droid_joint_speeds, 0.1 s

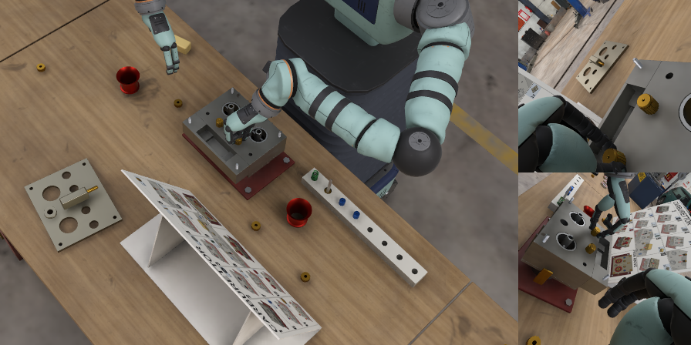R joints 57 66 -38 111 116 -79 4, 476 -173 966, -1 1 -100, 36 93 0, 54, tips 13 6 105, 18 73 105, 3 72 105. L joints 78 51 -70 121 72 -89 99, 478 64 915, 0 0 -100, -95 31 0, 4, tips 12 -27 104, 13 -50 106, 6 -38 58. Torso joints 222. Base. Camera 1048 630 2143, -38 -33 -86, -73 68 6

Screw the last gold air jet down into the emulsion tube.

[0.00, 0.00, 0.00, 0.00, 0.00, 0.00, 0.00, 0.33, 0.000, 0.000, 0.000, 0.000, 0.000, 0.000, 0.000, 0.000, 0.000, 0.00, 0.00, 0.00, 0.00, 0.00, 0.00, 0.00, 0.99, -0.003, -0.009, 0.001, 0.013, 0.007, 0.001, 0.000, 0.000, 0.000, 0.000, 0.000, 0.000, 0.00]
